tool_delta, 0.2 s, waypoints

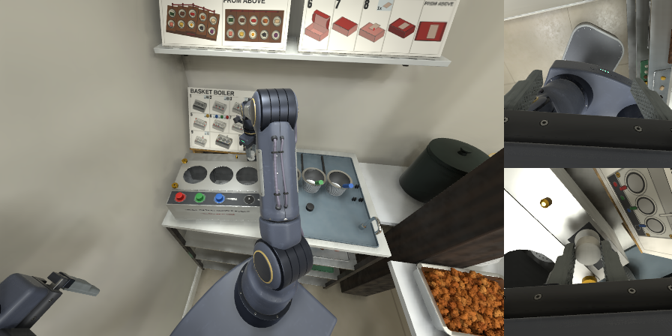R -3 590 627, 0 100 0, 61 0 80, 31. L -311 384 -4, 0 100 0, 40 0 92, 110. Base. Head -47 48. Camera 766, 0 75 67, 100 0 0

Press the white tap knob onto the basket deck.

R501499504500500500469 L500500500 B500500500
